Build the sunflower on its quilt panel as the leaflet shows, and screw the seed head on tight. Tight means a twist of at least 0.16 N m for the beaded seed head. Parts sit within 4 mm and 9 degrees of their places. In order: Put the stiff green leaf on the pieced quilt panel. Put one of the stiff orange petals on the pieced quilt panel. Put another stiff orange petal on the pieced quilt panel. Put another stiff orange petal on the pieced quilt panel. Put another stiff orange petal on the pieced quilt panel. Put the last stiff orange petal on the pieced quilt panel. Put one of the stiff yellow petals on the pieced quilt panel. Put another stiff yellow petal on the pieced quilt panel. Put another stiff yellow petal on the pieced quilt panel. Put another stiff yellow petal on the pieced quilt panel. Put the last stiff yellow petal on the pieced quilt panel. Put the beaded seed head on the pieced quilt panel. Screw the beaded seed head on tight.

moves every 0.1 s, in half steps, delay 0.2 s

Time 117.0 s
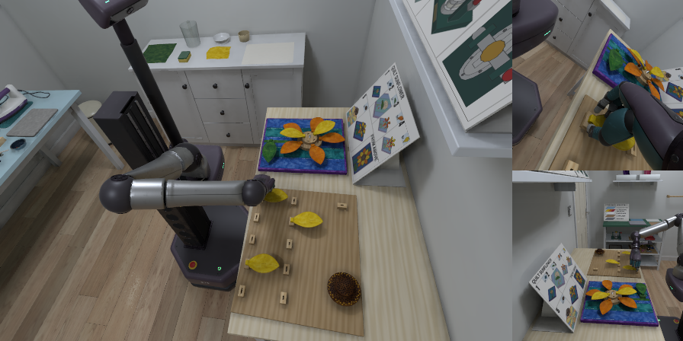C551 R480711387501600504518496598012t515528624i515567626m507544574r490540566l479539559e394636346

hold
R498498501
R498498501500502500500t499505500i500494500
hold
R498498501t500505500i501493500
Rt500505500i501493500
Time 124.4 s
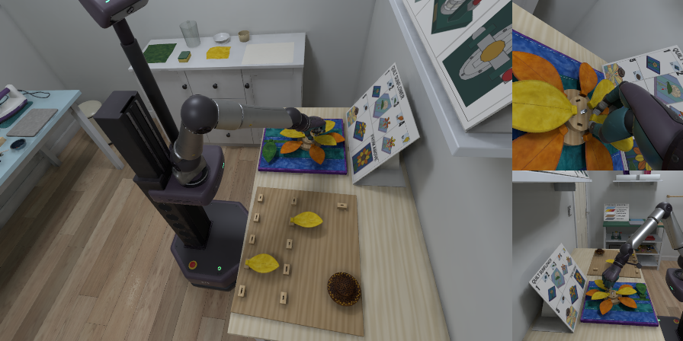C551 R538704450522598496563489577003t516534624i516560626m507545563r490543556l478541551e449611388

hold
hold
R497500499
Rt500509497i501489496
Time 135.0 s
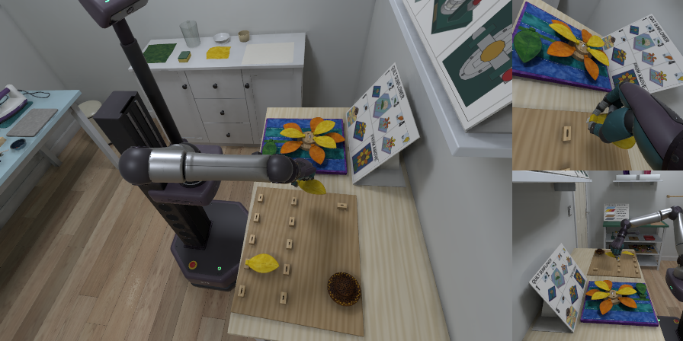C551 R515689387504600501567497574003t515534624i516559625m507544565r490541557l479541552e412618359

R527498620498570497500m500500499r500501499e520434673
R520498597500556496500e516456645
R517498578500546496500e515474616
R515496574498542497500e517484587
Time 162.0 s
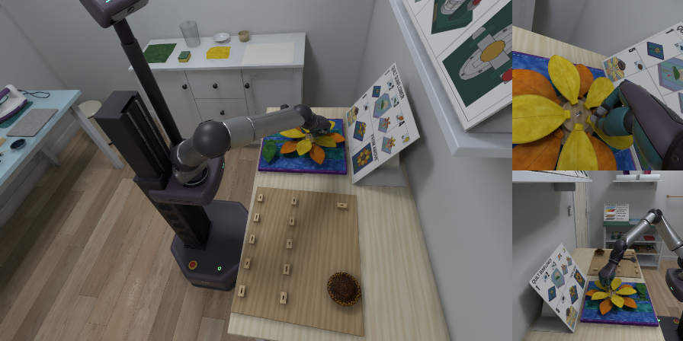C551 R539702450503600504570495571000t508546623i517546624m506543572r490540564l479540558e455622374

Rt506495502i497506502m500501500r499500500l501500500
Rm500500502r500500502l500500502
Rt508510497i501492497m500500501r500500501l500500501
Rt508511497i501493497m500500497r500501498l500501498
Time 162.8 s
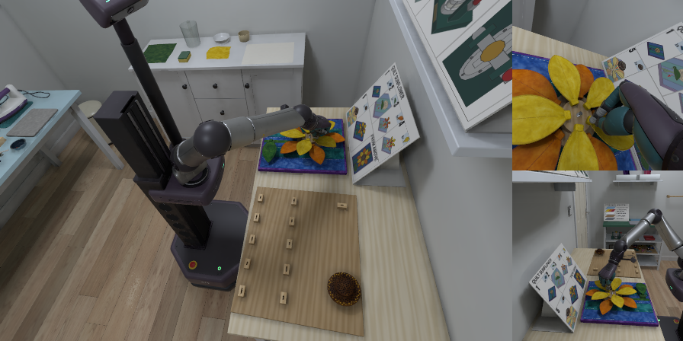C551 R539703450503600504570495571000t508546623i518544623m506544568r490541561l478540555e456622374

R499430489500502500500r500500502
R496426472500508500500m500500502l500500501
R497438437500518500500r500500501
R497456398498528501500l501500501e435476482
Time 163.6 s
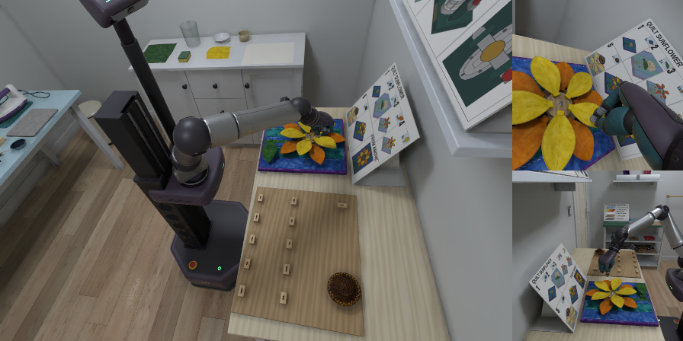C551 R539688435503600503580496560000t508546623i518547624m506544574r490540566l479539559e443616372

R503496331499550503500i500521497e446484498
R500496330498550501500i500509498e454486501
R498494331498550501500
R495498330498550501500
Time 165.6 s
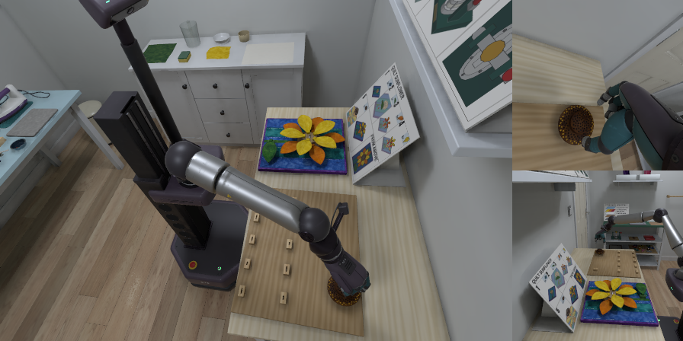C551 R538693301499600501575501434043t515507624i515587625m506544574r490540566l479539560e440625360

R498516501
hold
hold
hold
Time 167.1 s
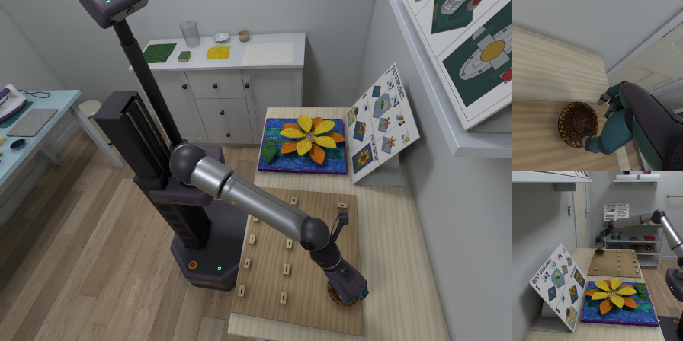C551 R538701300500600500574500432043t515507624i515587625m506544574r490540566l479539560e441627359

R498526505
R498518504
R499510503
R499504503
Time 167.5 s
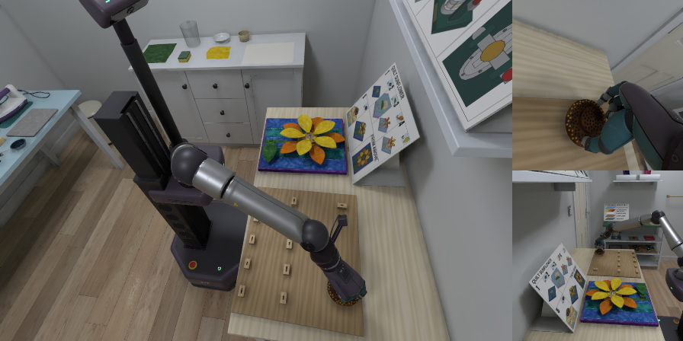C551 R539707302500600500573500432043t515507624i515587625m506544574r490540566l479539560e442627358

hold
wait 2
Rt500507500i500495500
hold
Ri500495500
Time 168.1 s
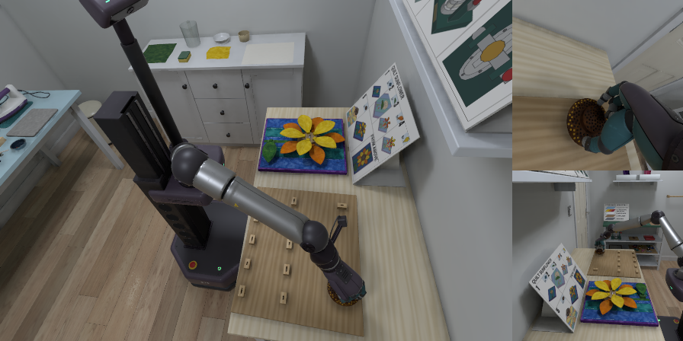C551 R539708302500600500573500432043t515507624i515587625m506544574r490540566l479539560e442628358

Rt500504500i500495500
Rt500503500i500495500
Rt500503500i500495500
Rt500503500i500495500
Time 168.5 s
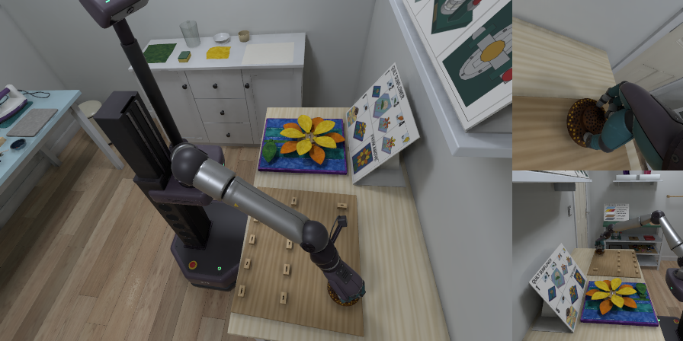C551 R539708302500600500573500432033t515514624i515580625m506544574r490540566l479539560e442628358

Rt500499500i500499500
Rt501505500i501494500m500500499l500500499
Rt501511499i501489499m500500497r500500497l500500497
Rt501515498i502486498
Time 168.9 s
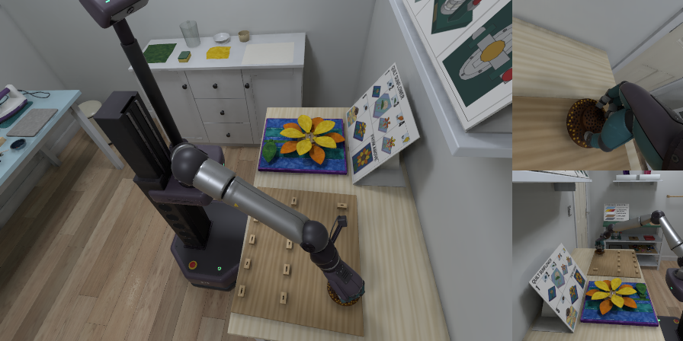C551 R539708302500600500573500432030t515515624i515577626m506544574r490540566l479539560e442628358

Rm500500497r500500497l501500497
R498496501t500516498i501484497m500500497r500500497l501501497
R498490501m500500497
R498474501m500500497r500500497l500500498
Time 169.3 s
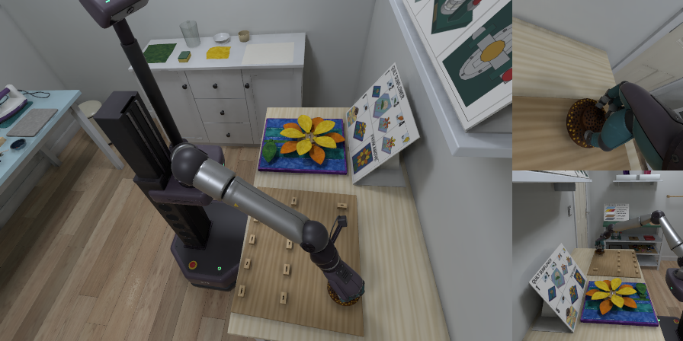C551 R539708302500600500573500432028t515517624i516576626m506544571r490540563l479539557e442628358

R500452500t501515497m500500497r500500497l500500498
R500426504499498498500
R500404512500494500500m500500497r500501498l500501498
R497392536500480500500
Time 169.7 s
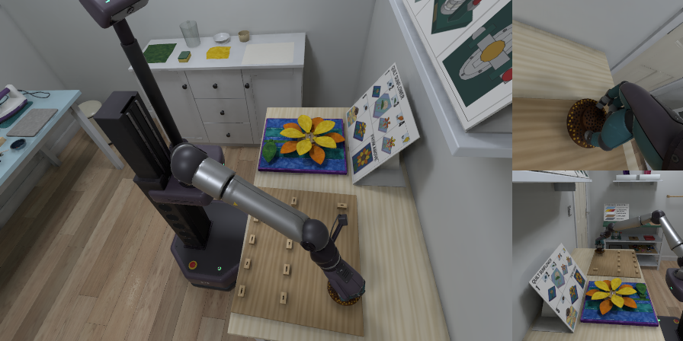C551 R539704302500600500573500432028t515517625i514576626m506544567r490540559l479540553e442627358

R497394571500460500500e453470511
R495412609500438500500m500501498r499501499l500501499e439474502
R496440643500420500500e434482494
R495464661500408500500e440496483
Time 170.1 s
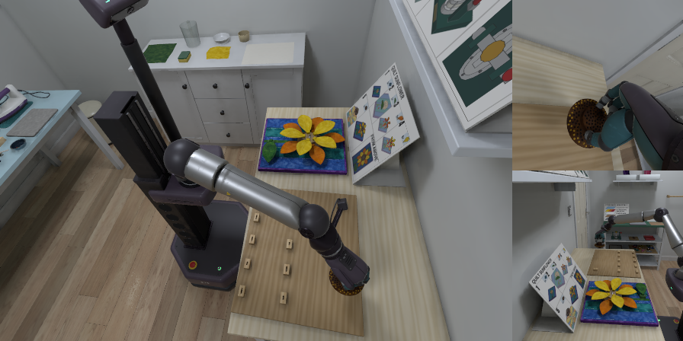C551 R539688307500600500580500440028t515517624i514576626m506544564r490541557l479540552e437622361

R496482670500402500500r500502499e451510475
R493492670500400500500e467524466
R492496668502400499500
R491500666502398499500
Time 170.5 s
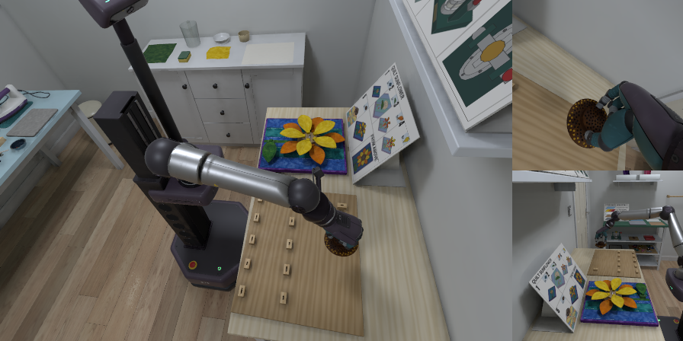C551 R539681331500600500599500484028t515517624i514576626m506545563r490542556l478541551e427620359

R492500668502398499500
R490502669503398501500
R489498672503400501500e560548475
R490496673503400501500e577548486
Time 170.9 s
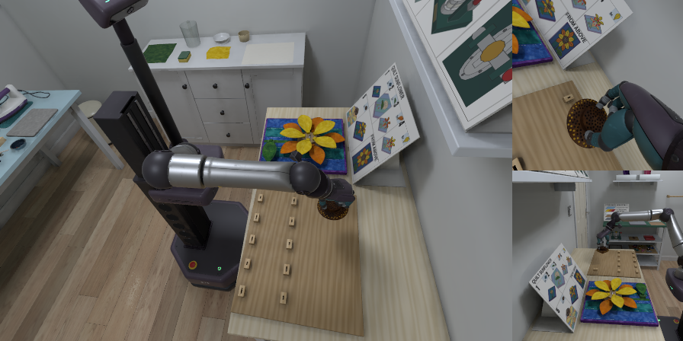C551 R537680359500600499591500541028t515517624i514576626m506545563r490543556l478541551e426625354

R492496672502400499500e596548498
R495498673502398499500
R493498674501398502500
R491498675501400502500
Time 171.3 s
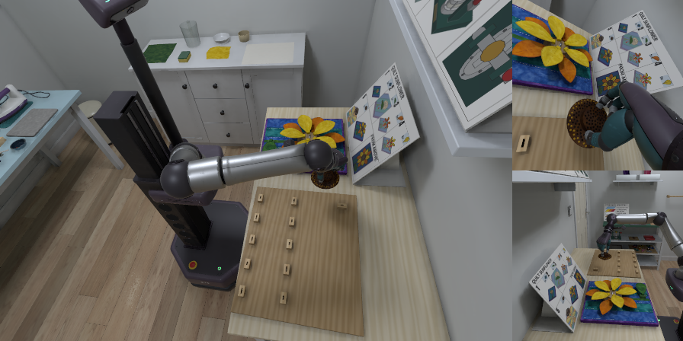C551 R536680387500600500554500584028t515517624i514576626m506545563r490543556l478541551e437633351

R490498676501400502500
R490500673500400500500e634538590
R491500671500400500500e634540610
R492502661500406500500e625540627
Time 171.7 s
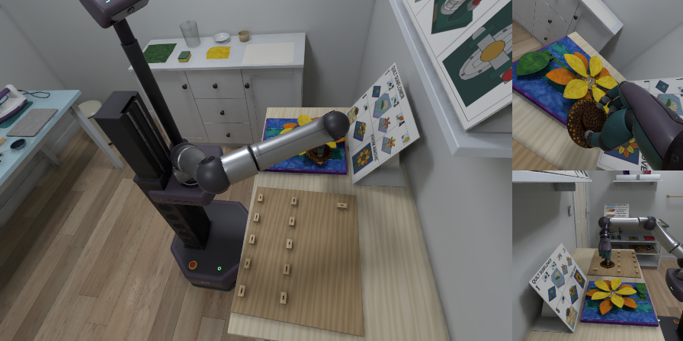C551 R536680416500600500498500600028t515517624i514576626m506545563r490543556l478541551e458639359

R495502650501414502500
R497512619501430502500
R496524583500452500500
R497540543500472500500
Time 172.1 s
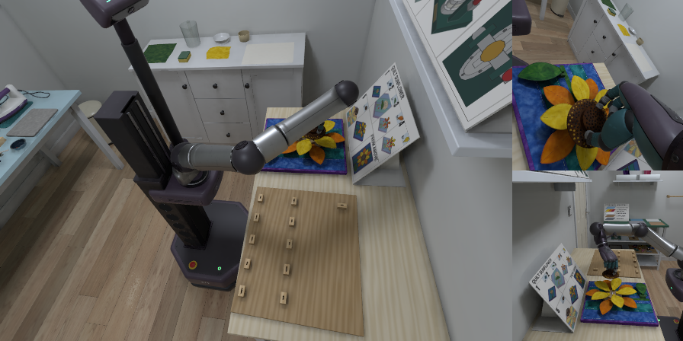C551 R535680444500600500445500584028t515517624i514576626m506545563r490543556l478541551e479645378

R496552518
R498550504
R497538499
R496520498
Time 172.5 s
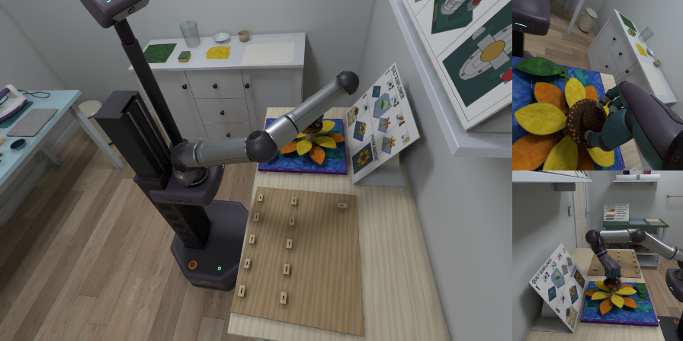C551 R535686454499600500428500569028t515517624i514576626m506545563r490543556l478541551e486649389

hold
R497502499
hold
hold
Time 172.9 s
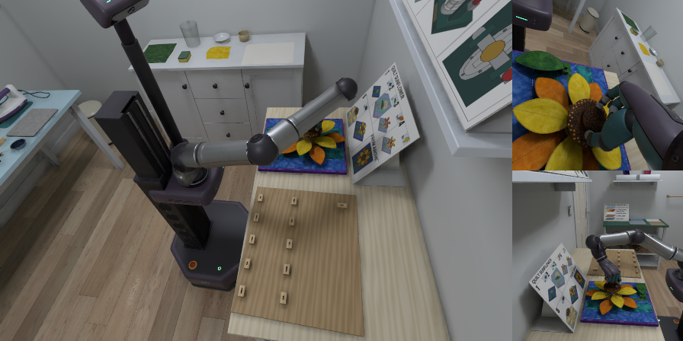C551 R535691455499600500428500569028t515517624i514576626m506545563r490543556l478541551e486651388

hold
hold
hold
R497498495
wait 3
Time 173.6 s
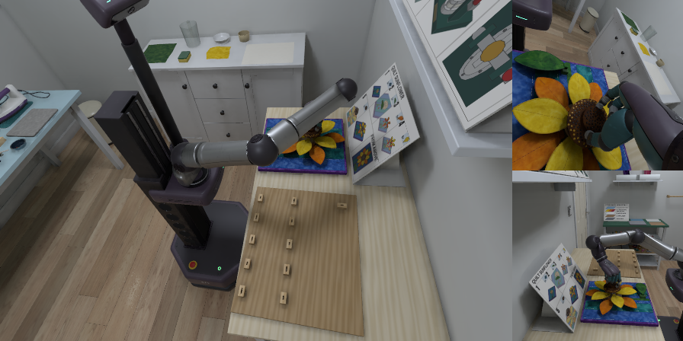C551 R535691455499600500428500569028t515517624i514576626m506545563r490543556l478541551e486651388

hold
R497500499
R495504498501500497500
R495508498
R495510498
R497510499
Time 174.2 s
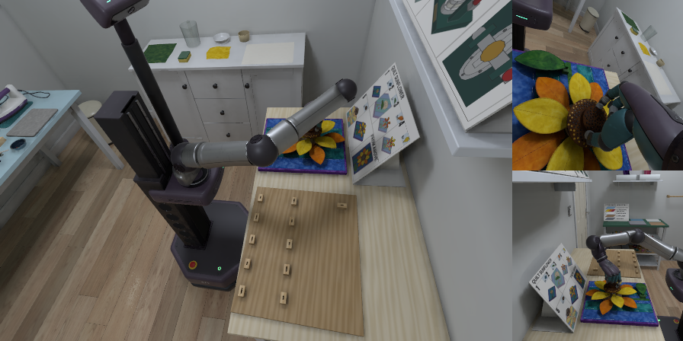C551 R534692454500600500428500569028t515517624i514576626m506545563r490543556l478541551e486651387

R497512499
R497512499
R497512499
R497512499
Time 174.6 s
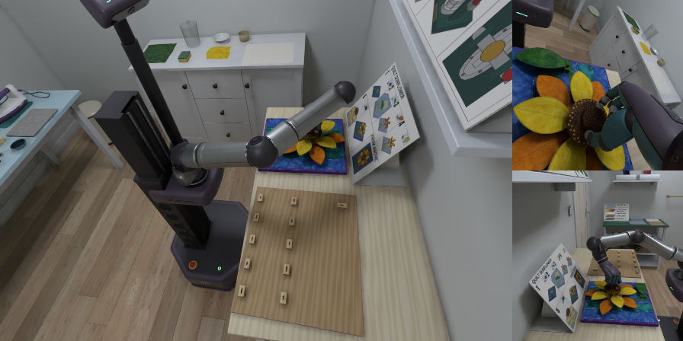C551 R534694454500600500428500569028t515517624i514576626m506545563r490543556l478541551e486651386

R499508498
R497498499
hold
hold
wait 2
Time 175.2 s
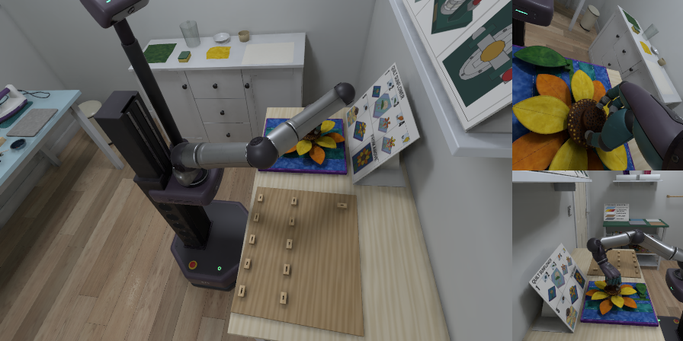C551 R534695455501600500428500569028t515517624i514576626m506545563r490543556l478541551e486652386

R499498498500508500500
R499498498500544500500
R499498498500584500500
R498498497502616499500e422446411
R497498499502630499500
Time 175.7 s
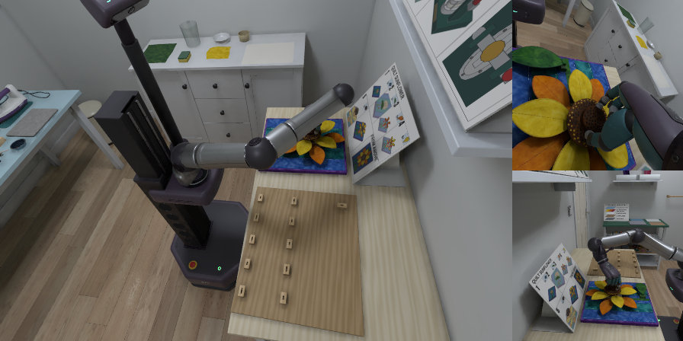C551 R534695455501600500437501578028t515517624i515576626m506545563r490543556l478541551e485651384

R497500499502634499500
R497500499502636499500
R496500498503636498500
R496502498503634498500
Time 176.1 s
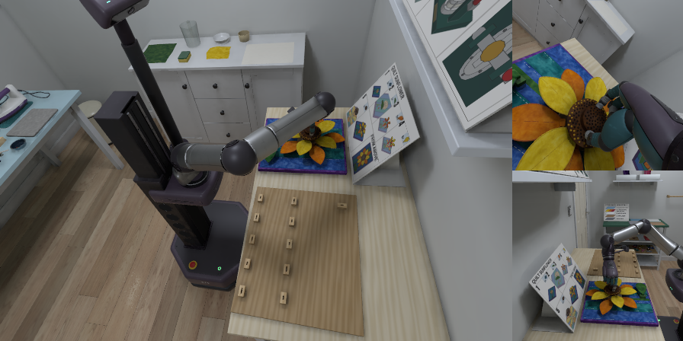C551 R534695455500600499505501600028t515517624i515576626m506545563r490543556l478541551e471639372

R496502498502630499500
R496502498502624499500
R498500497501616497500e413402676
R497500495501608497500
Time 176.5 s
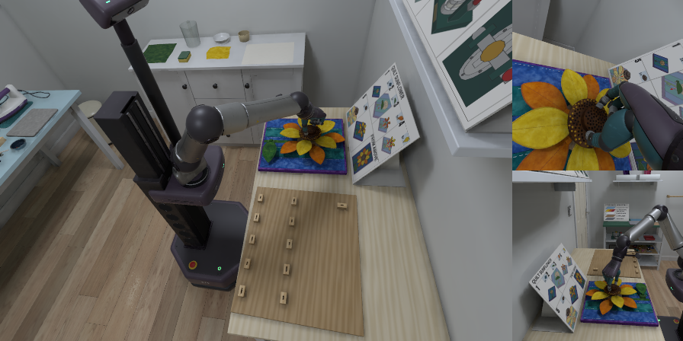C551 R534696455499600499573501569028t513517624i514576626m506545563r490543556l478541551e452615382

R497498495501602497500t504514498
R495498496499604498500
R498498497499608498500
R498498497499616498500
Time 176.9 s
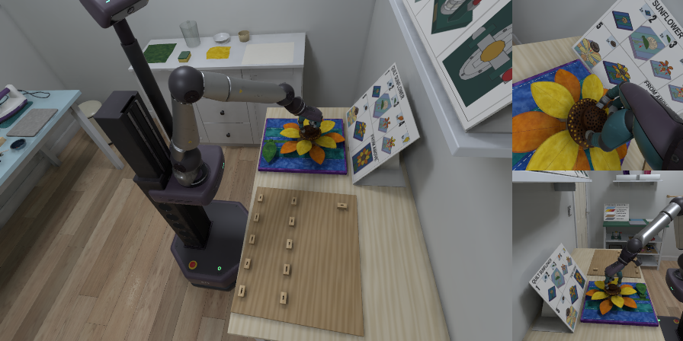C551 R534696455499600500599501514028t514518624i514576625m506545563r490543556l478541551e440602409

R498500497499624498500e551522561
R499500498497630499500
R497498499497634499500
R496498498497636499500
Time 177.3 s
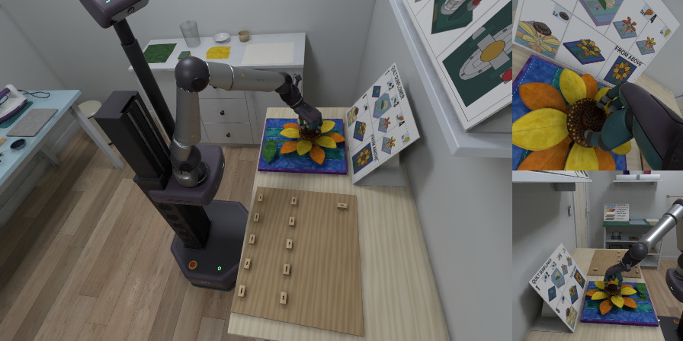C551 R534696455499600501586501449028t516518624i514576625m506545563r490543556l478541551e441602421

R496498498498636501500
R497498499498636501500
R497498499499636503500
R497498499498612504500e575566535
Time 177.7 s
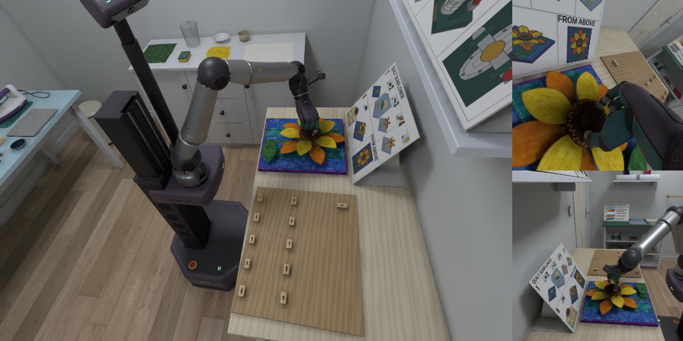C551 R534695455501600501526501403029t516516624i515575625m506545563r490543556l478541551e454610432

R497498499498570504500
R497498499498532501500t501516497i502485497
hold
hold
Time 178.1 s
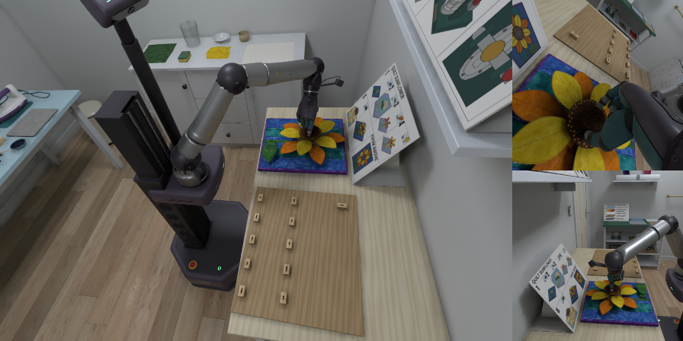C551 R534696455500600500469500405028t515517624i514575625m506545563r490543556l478541551e466620439

hold
Rt501512498i501489498
Rt500504500i500496500
Rt500499500i500501500
Rt500497500i500503500
Rt500495500i500505500
Rt500494500i500507500m500499505r500498503l500500503
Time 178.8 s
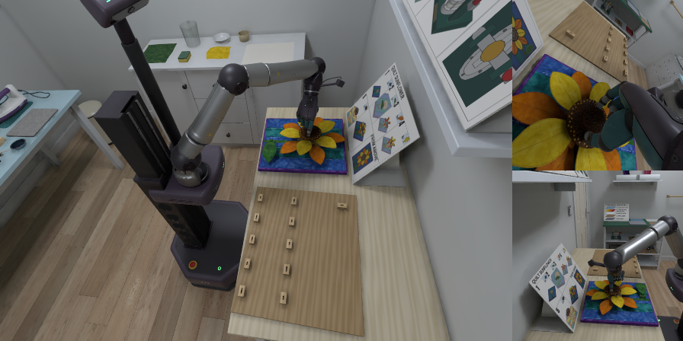C551 R534695455500600500466500406031t514515624i515577626m506545563r490543556l478541551e467620439

Rt500497500i500504500m500499506r500499503l500499503
Rt501499500m500500506r500498506l501498506
R497500499500494500500m500500506r500499503l500499503
R496498498500458500500m500500505
